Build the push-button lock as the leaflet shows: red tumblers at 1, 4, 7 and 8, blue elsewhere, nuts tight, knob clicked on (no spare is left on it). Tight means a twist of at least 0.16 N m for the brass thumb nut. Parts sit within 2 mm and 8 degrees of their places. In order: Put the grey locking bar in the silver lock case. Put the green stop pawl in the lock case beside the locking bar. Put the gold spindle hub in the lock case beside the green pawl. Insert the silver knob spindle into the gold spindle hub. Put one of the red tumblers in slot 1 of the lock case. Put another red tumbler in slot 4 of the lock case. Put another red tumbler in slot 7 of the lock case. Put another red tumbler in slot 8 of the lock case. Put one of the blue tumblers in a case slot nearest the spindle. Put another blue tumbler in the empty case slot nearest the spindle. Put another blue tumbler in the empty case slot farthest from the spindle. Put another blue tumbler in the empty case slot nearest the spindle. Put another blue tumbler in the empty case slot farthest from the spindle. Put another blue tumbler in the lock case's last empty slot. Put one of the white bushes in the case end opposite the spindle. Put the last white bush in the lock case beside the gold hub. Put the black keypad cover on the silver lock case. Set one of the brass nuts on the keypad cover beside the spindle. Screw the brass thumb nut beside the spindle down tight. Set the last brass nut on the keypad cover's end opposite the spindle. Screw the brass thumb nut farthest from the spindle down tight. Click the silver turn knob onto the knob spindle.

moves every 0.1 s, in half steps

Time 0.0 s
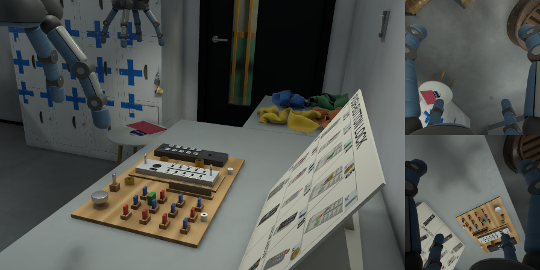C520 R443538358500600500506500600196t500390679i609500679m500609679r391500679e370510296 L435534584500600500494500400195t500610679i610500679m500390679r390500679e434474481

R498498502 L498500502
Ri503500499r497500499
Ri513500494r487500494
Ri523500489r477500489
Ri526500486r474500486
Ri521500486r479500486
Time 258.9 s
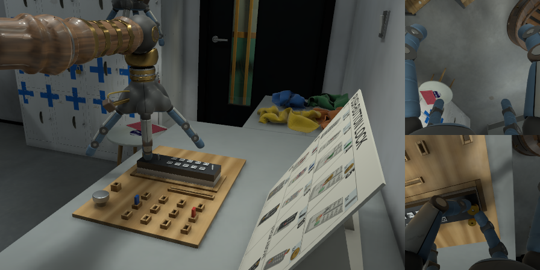C520 R469589450503600501480500598015t500483678i635500666m502517678r366500668e422516355 L435534584500600500494500400195t500610679i610500679m500390679r390500679e434474481

R498498500500522500500i492500505r506500504
R498498500500534500500i492500505m497468477
R498498500500538500500i492500505r505500503
R496498499500536500500i491500505m494467477r504500502e501504506
R496498499500530500500i492500504
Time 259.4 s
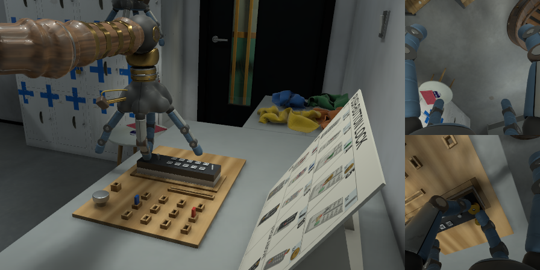C520 R470589450503600500509500600015t500483678i623500674m504517678r375500673e422518356 L436534584500600500494500400195t500610679i610500679m500390679r390500679e434474481

R494498499500522500500i494500503r503500501
Ri496500502m500470479r504500502
hold
Rr504500502
hold
Rt500512494m500484491r501500500
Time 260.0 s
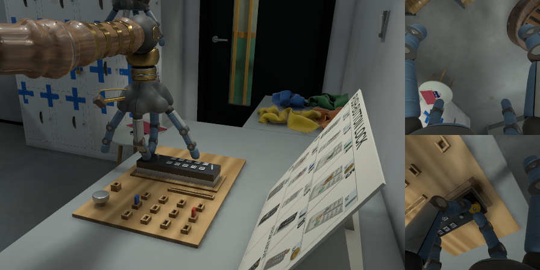C520 R470589450504600500518500598013t500483678i616500677m500515677r382500676e422518356 L435534584500600500494500400195t500610679i610500679m500390679r390500679e434474481

Rt500501500m500499500r498500499
Rt500499500m500501500
R494500501t500499499m500501499
Rt500499499m500501499
Rt500498499m501502499
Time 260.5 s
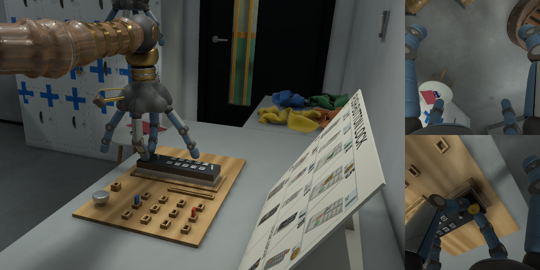C520 R469589450503600500518500598019t500480678i616500677m499518678r380500675e422518356 L435534584500600500494500400195t500610679i610500679m500390679r390500679e434474481

Rt500494499i512500493m501507500r489500494
Rt500493500i519500489m501507501r483500490
Rt500496501i523500486r484500490
Ri517500488r489500492
Rt500501501i510500492r494500495
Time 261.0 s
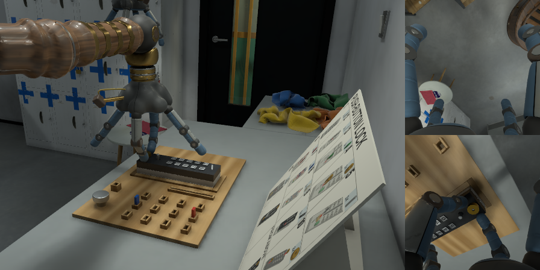C520 R469589450503600500518500598032t500474678i641500662m500525678r361500664e422518356 L435534584500600500494500400195t500610679i610500679m500390679r390500679e434474481

R498496498i505500496r495500496
R498494500i503500497r495500496
R498494500i505500496
Ri503500497r496500496
hold
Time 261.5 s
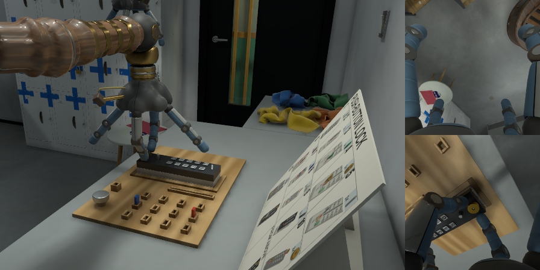C520 R469588450503600500518500598031t500475679i645500658m500525678r356500659e422518356 L435534584500600500494500400195t500610679i610500679m500390679r390500679e434474481

hold
R494498499500486500500t500502499m500499499
R492498499500470500500t500506497i497500503m500493497r503500502
R494498499500462500500t500502499i501500500m500498499r499500500
R496498499500462500500t500505498i496500503m500493497r503500503
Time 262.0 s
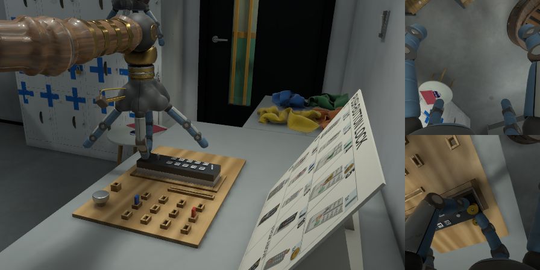C520 R468588450503600500496500600024t500478677i645500658m500521677r355500658e422517355 L435534584500600500494500400195t500610679i610500679m500390679r390500679e434474481

R498500500500464500500t500508496i495500505m500488494r506500505e502488498
R500500500500466500500t500510495i491500507m500485492r508500506
R500500498500480498500t500505498i492500506m500494497r508500506
R498502498500494500500t500498502i492500506m500503503r508500506
Rt500497502i492500505m500502502r508500505
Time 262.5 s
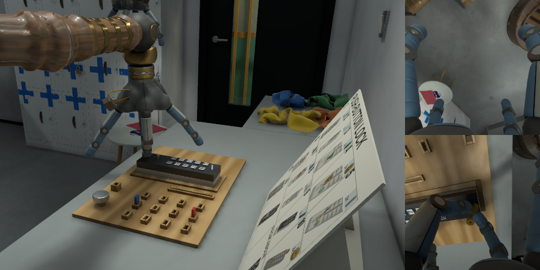C520 R468588450503600501476500597011t500484675i632500669m500515674r367500667e422515355 L435534584500600500494500400195t500610679i610500679m500390679r390500679e434474481

R498504500500500500500i495500503r508500505
Rt500498501m500503502r508500505
Rt500498502i498500501m500505503
Rt500497502i500500499m500506504r499500500
R496504497t500497502i504500497m500507504r494500496
Ri508500495r491500494
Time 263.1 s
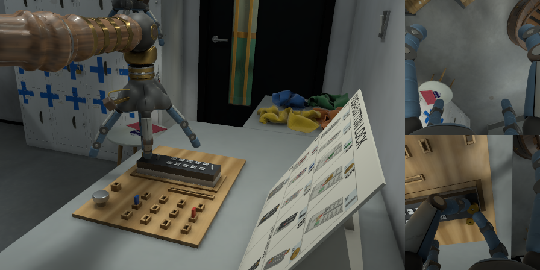C520 R468588450503600501475500597015t500480678i628500670m500515674r372500671e422515355 L435534584500600500494500400195t500610679i610500679m500390679r390500679e434474481

Rt500497501i509500494m500507504r491500494
Rt500497501i514500490m500510506r486500490
Ri512500491m501512506r488500491
Rm501514507r492500493
Rt500503500m500508504
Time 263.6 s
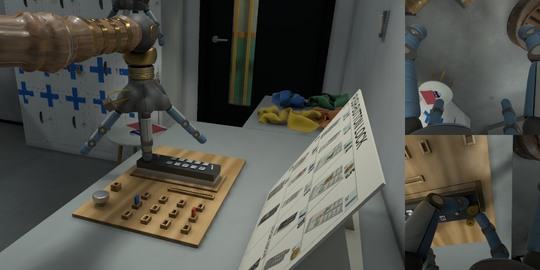C520 R468589450503600501476500597029t500477679i645500659m500525680r355500659e422515355 L435534584500600500494500400195t500610679i610500679m500390679r390500679e434474481

Rt500505500m500499500
Rt500505500
Rt500505500m500498499
Rt500502499m500495498
Rt500509494i497500502m500485492r498500498
